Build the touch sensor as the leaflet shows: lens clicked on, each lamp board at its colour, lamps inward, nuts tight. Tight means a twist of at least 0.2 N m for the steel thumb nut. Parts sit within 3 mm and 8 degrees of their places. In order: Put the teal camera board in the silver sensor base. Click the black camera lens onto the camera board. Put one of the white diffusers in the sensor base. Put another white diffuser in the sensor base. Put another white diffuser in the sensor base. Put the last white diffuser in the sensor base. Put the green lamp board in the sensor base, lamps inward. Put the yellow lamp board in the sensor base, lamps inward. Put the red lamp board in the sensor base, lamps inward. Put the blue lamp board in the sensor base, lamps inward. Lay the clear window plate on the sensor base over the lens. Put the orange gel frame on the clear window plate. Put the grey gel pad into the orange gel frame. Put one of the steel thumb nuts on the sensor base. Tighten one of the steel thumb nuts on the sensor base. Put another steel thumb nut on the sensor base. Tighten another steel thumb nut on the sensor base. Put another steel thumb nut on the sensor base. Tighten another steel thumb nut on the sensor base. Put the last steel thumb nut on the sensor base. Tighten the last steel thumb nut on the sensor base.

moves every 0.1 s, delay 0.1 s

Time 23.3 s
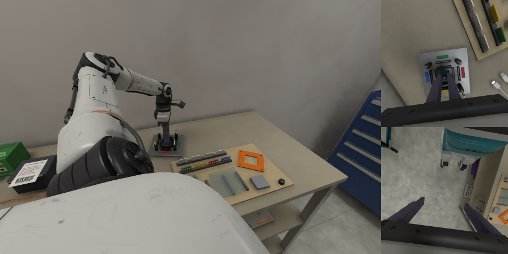C533 R581551230500600500466500594128e582503157 L472629415500600500500500400017e444529353 E570533

L500507500
L501507500
L501508500
hold
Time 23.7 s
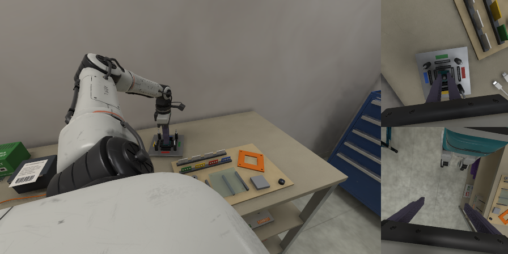C533 R581551230500600500466500594128e582503157 L471631415500600500500500400017e444530354 E570533

hold
hold
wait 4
L501503501499500500514
L501503501499500500506
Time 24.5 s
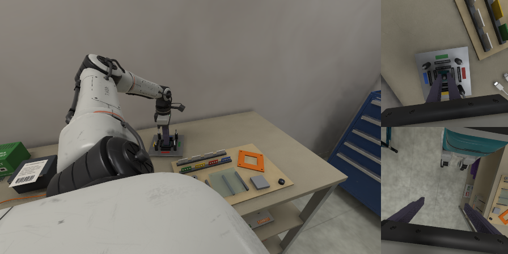C533 R581551230500600500466500594128e582503158 L471632415500600500500500400017e444530354 E570533

hold
hold
hold
L501503500500500500500
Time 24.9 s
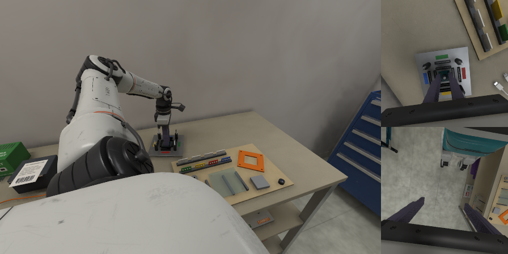C533 R581551230500600500466500594128e582503158 L472632416500600500500500400023e445531354 E570533

L501499499
L501493499
L500480500
L500465499
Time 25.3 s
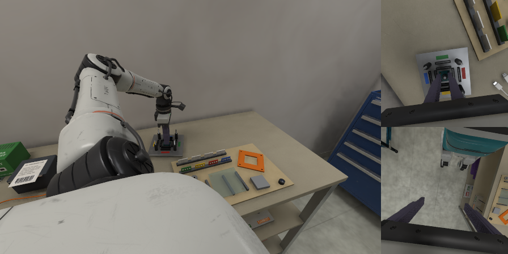C533 R581551230500600500466500594128e582503157 L472630415500600500500500400023e444530353 E570533

L506457497500499500509e491485492
L515457492500498500500e492487493
L527469486500496500500
L537485480499495500500
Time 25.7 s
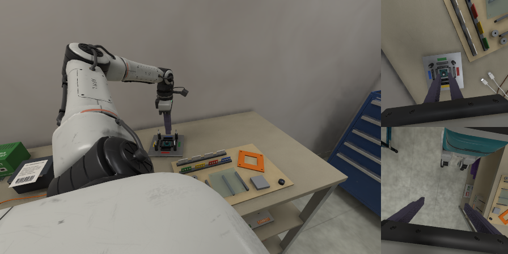C533 R581551230500600500466500594128e582503157 L477612413500600501502501400023e441524350 E570533

L543496477499495500500
L546500479500495500500
L548501479500495500500
L549502478499495499500
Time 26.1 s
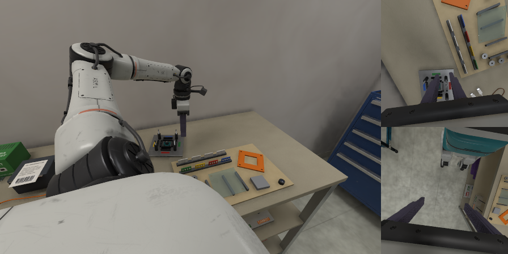C533 R581552230500600500466500594128e582503157 L496610403499600500510501400032e443523352 E570533

L549502477499495499500
L548500476500495500500
L547500476500495500500
L546500476500495499500
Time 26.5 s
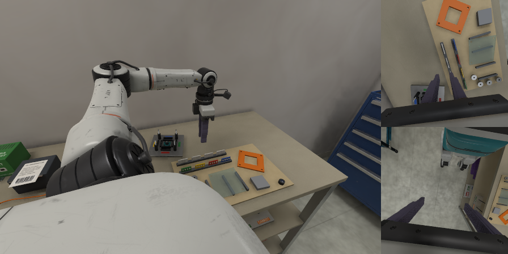C533 R581552230500600500466500594128e582503157 L517610392499600500517500402032e450535357 E570533

L546501477500495499500
L547500478500495500500
L548499478500495500500
L548500477500495500500e547519499
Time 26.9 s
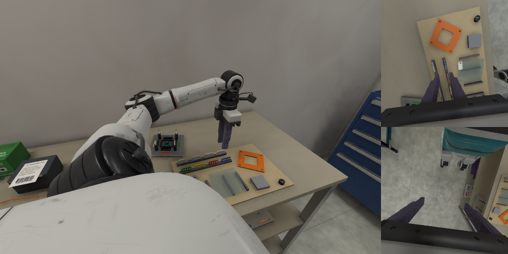C533 R581551230500600500466500594128e582503157 L538610382500600500525500403032e466557360 E570533

L548501476500495500500e543507498
L548500477500495500500e542502496
L547500476500496500500e541496495
L545500475500496499500e540497493
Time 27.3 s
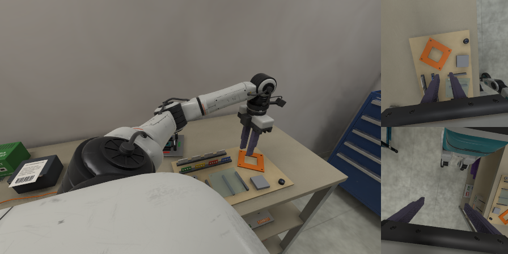C533 R581551230500600500466500594128e582503157 L560610372499600499533500406032e487563358 E570533

L545500475500495499500e539496490
L546501476501495499500e542495487
L546508478501495499500
L542520479500495499500
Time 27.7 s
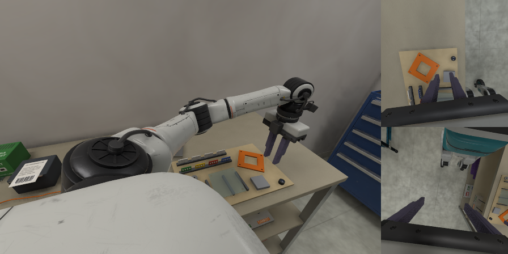C533 R581551230500600500466500594128e582502157 L580610361500600500540500408032e505560354 E570533

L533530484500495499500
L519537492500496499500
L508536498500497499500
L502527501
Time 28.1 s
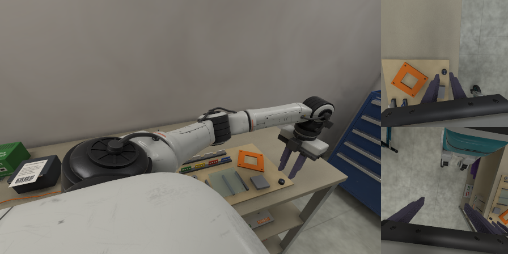C533 R581551230500600500466500594128e582503157 L592623355500600500546500411032e518564346 E570533

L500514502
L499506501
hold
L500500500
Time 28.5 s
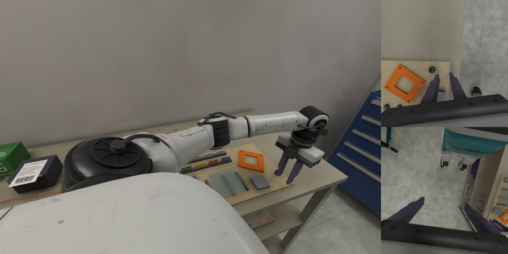C533 R581551230500600500466500594128e582503157 L592629355500600500547500412032e518567345 E570533

hold
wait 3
L500494503
L499489508500499500500
L500491520
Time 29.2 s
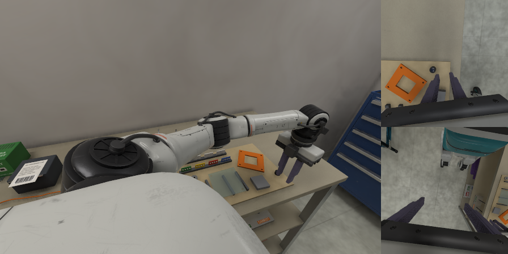C533 R581551230500600500466500594128e582503157 L592627356500600500547500412032e518566345 E570533

L501498529
L502506524
L501510512
L501507505
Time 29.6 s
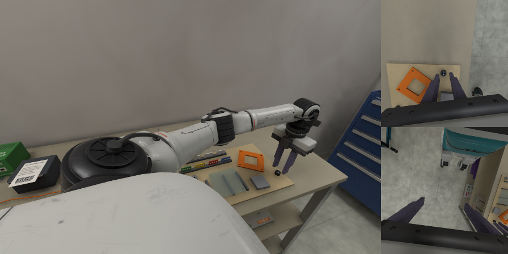C533 R581551230500600500466500594128e582503157 L592628366500600499548499412032e521563344 E570533

hold
hold
hold
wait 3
L501505499
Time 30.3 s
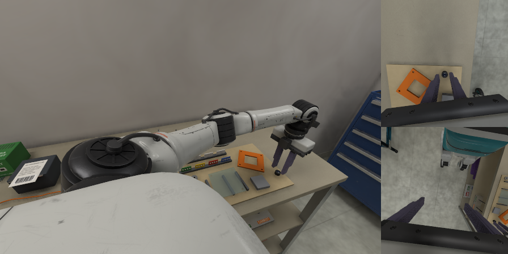C533 R581551230500600500466500594128e582503157 L593629367500600500547500412032e521563344 E570533

L501511499
L501513499
L501512500
L501507500
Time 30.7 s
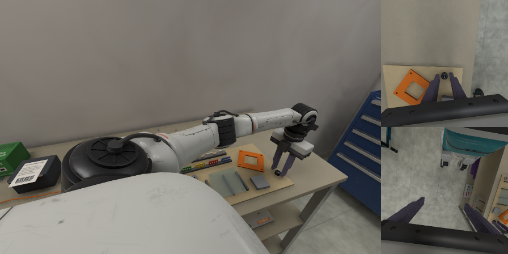C533 R581551230500600500466500594128e582503157 L593633366500600500547500412032e522565343 E570533

hold
L500500500
L500500500500500500468
hold
hold
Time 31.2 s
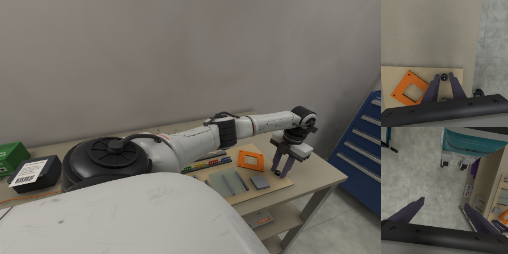C533 R581551230500600500466500594128e582503157 L593634366500600500547500412032e522565343 E570533

hold
hold
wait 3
L499494500
L499486500
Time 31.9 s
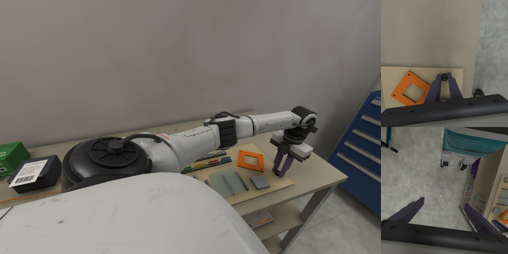C533 R581551230500600500466500594128e582503157 L593634366500600500547500412021e522565342 E570533

L499473500
L496462500
L488456504
L479458508
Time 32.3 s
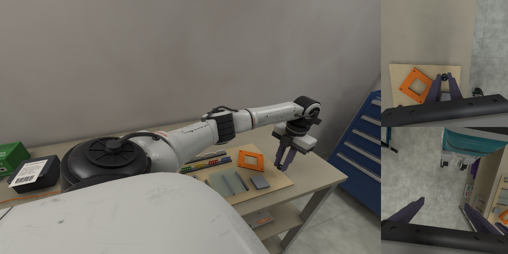C533 R581551230500600500466500594128e582503157 L592623366501600500547500412021e520561345 E570533

L468469512
L459482515
L454493517
L452500519
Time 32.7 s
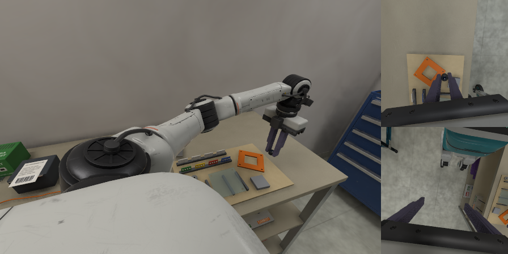C533 R581551230500600500466500594128e582503157 L579609372501600500547500412021e507558354 E570533

L452501519
L452500519
L452500519
L452500518
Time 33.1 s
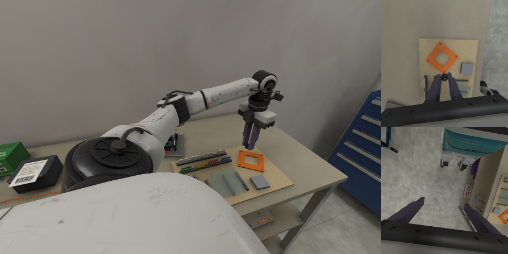C533 R581551230500600500466500594128e582503157 L558609380501600500547500412021e487557360 E570533

L453499518
L452499519
L451499520
L451498521
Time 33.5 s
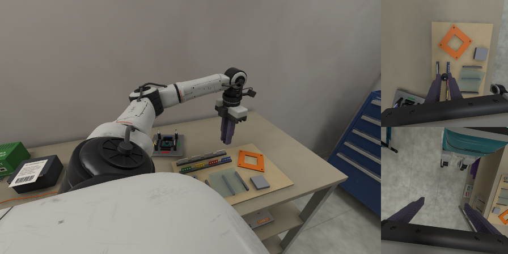C533 R581551230500600500466500594128e582503157 L536608388500600500547500412021e467551361 E570533

L451498521
L451498520
L452499520
L452501520
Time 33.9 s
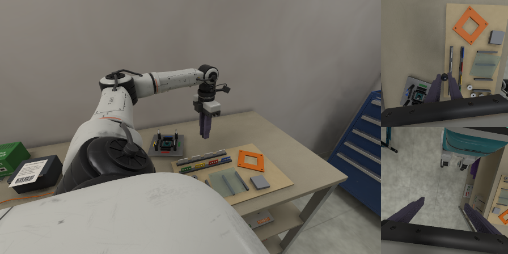C533 R581551230500600500466500594128e582503157 L515608398500600500547499412021e451540357 E570533

L452503519
L452503518
L452501519
L453500519
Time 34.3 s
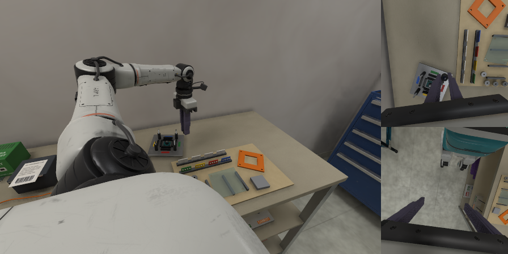C533 R581551230500600500466500594128e582503157 L493609406501600499547499412021e442531353 E570533

L456509518
L462521516
L477533510
L492539505
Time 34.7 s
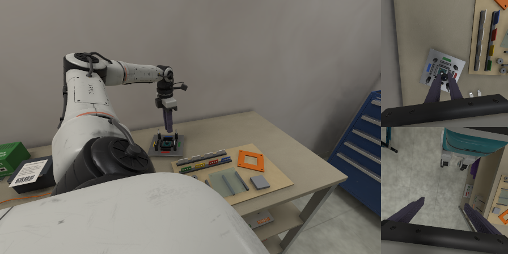C533 R581551230500600500466500594128e582503157 L474613414501600499547499412021e438529350 E570533

L498531502
L500519500
L500508499
hold
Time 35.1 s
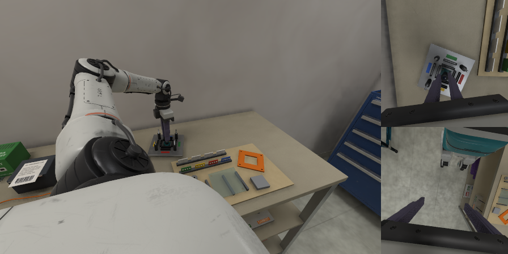C533 R581551230500600500466500594128e582503157 L471626416500600499547499412021e441532352 E570533

hold
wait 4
L501502499
L501504498
L501507498
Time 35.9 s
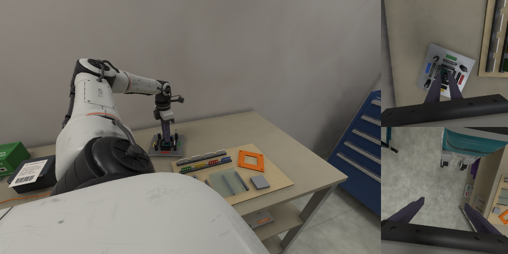C533 R581551230500600500466500594128e582503157 L471627415500600500547500412021e441532352 E570533

L500509499
L500509500
L501508500
L501508500
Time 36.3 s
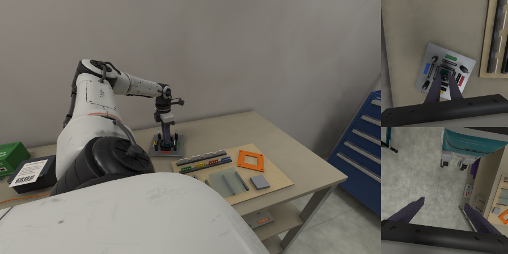C533 R581551230500600500466500594128e582503158 L471630415500600500548500412021e442533353 E570533

hold
L501505500
L501503500
L501500500
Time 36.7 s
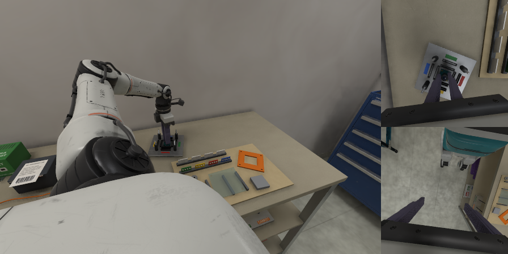C533 R581551230500600500466500594128e582503158 L471630415500600500548500412021e442533353 E570533

L501498500
hold
hold
hold
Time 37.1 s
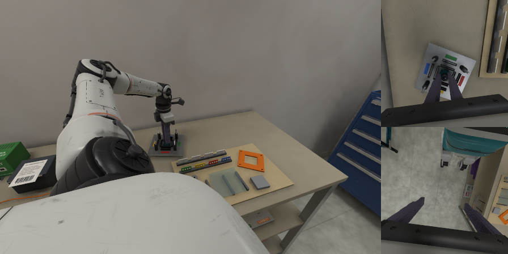C533 R581551230500600500466500594128e582503157 L472629415500600500547500412021e441532353 E570533

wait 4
L501500500
L502502500
L502503500
L501503500
L501503500
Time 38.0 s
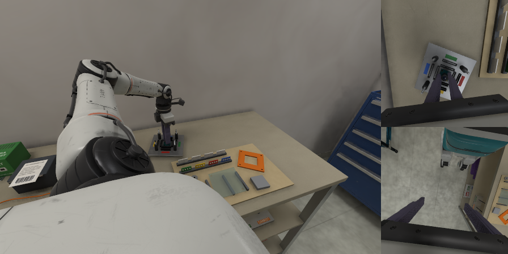C533 R581551230500600500466500594128e582503157 L472630415500600500548500412021e442533353 E570533

L501503500500500500514
L502503500500500500508
hold
hold
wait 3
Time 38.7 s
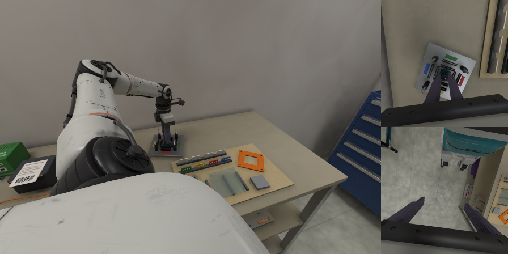C533 R581551230500600500466500594128e582503158 L472630415500600500548500412021e442533353 E570533

hold
hold
hold
L498498500
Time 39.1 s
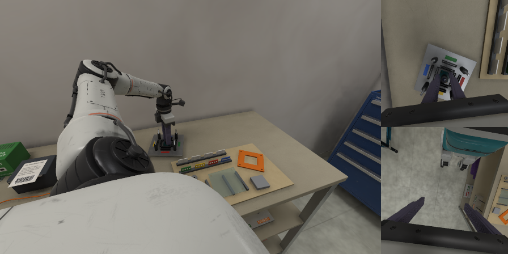C533 R581551230500600500466500594128e582503157 L472631415500600500547500412029e442533353 E570533

L498494500
L499487500
L500475500
L501465497500500500484
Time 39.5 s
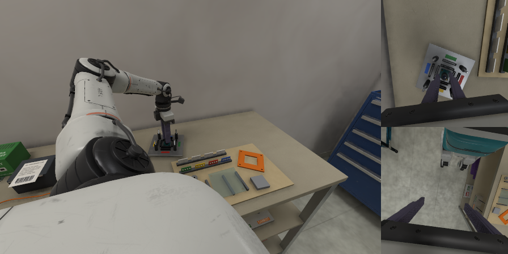C533 R581551230500600500466500594128e582503157 L472626415500600500547500412029e441532352 E570533

L505463489500502500500e487487490
L511466480500503500500e486487489
L519479470499504500500e487487488
L524492462499505500500e490489490
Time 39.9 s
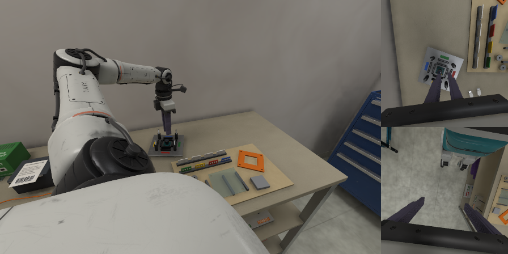C533 R581551230500600500466500594128e582503157 L475611409500600501545501411013e436526348 E570533

L527498459499505500500
L526501459499504500500
L524508461499504499500
L521517465499504499500
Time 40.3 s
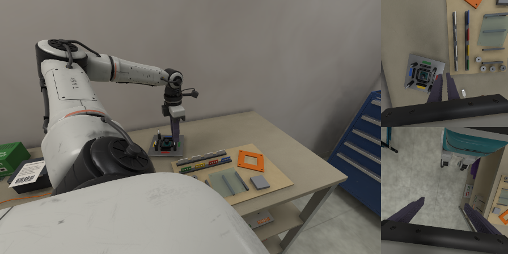C533 R581551230500600500466500594128e582503157 L487610391500600501538501408013e432521344 E570533

L515526474499504500500
L510531484499504500500
L506525493499503499500
L503516498500502499500
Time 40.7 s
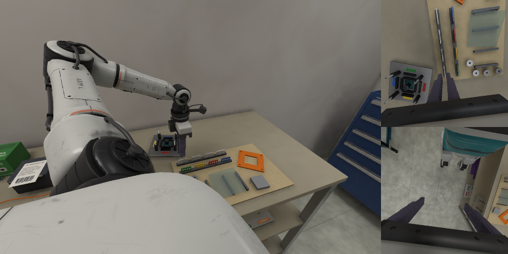C533 R581551230500600500466500594128e582503157 L492622380500600500532500405013e434522346 E570533

L501507501
L501502500
hold
hold
hold
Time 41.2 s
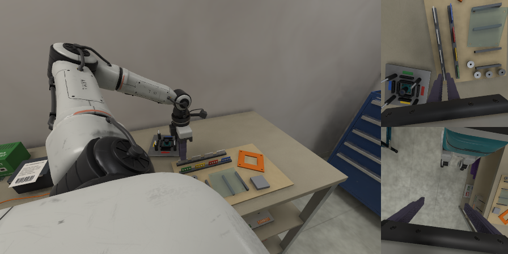C533 R581551230500600500466500594128e582503157 L493625380500600500531500405013e435523347 E570533

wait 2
L500504501
L501509502
L501513502
L500514501
L500512501
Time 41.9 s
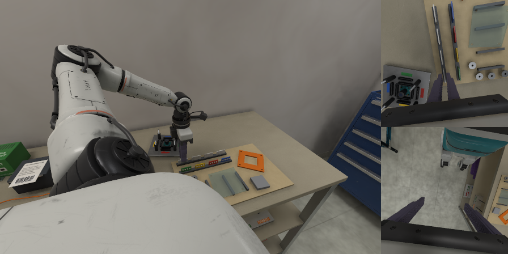C533 R581551230500600500466500594128e582503157 L493628381500600500531500405013e436524348 E570533

L500509501
L500505500
hold
hold
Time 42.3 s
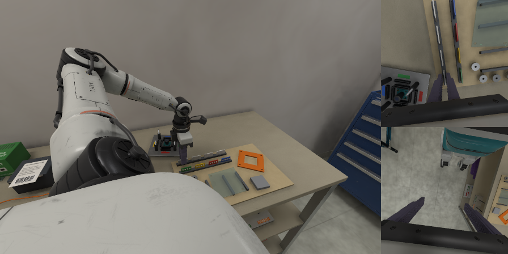C533 R581551230500600500466500594128e582503157 L493632381500600500531500405013e438526349 E570533

L500500500500500500487
hold
hold
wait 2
L500501500
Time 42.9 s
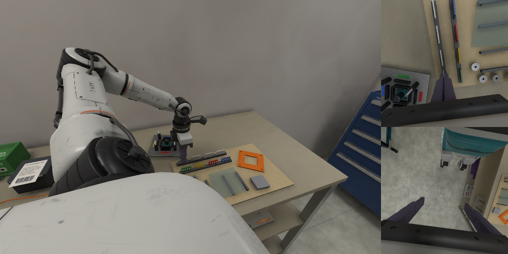C533 R581551230500600500466500594128e582503157 L493632381500600500531500405002e438526349 E570533

hold
hold
L500494500
L499484500e495498496
L499471501500502500500e490495492
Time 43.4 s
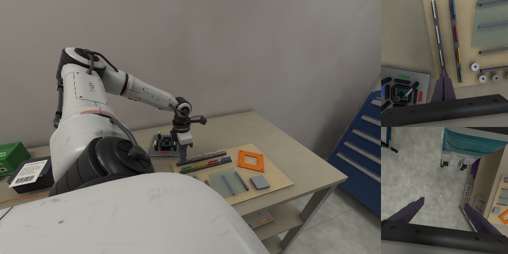C533 R581551230500600500466500594128e582503157 L493631381500600500531500405002e437525349 E570533

L499460503500503499500
L495456509500506498500
L488458515500509498500
L479469523500509497500
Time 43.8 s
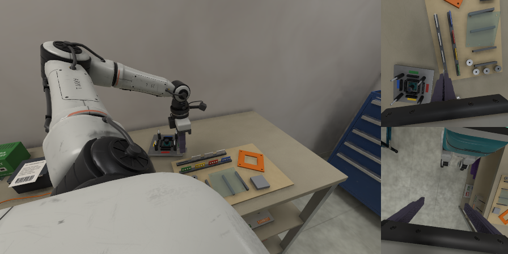C533 R581551230500600500466500594128e582503157 L492615383502600501526500403002e432521344 E570533

L473481530500510497500
L470493535500510497500
L470502537501510497500
L472516533501510497500
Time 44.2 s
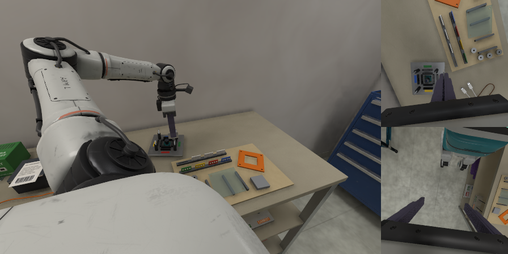C533 R581551230500600500466500594128e582503157 L481605396507600500511499401002e428520341 E570533

L477528526501509498500
L486537515501505499500e504516508
L494540506
L498532501
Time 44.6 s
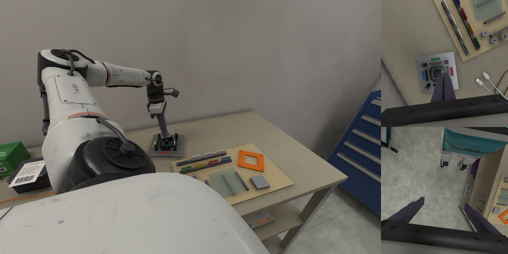C533 R581551230500600500466500594128e582503157 L472617407511599499499499400002e430527345 E570533

L500520499
L500509499
hold
hold
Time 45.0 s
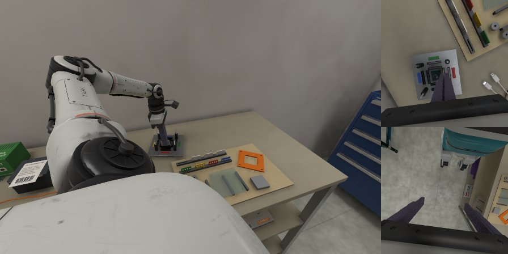C533 R581551230500600500466500594128e582503157 L471627407511599499499500400002e432529346 E570533

hold
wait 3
L502502500
L503504500
L501504501
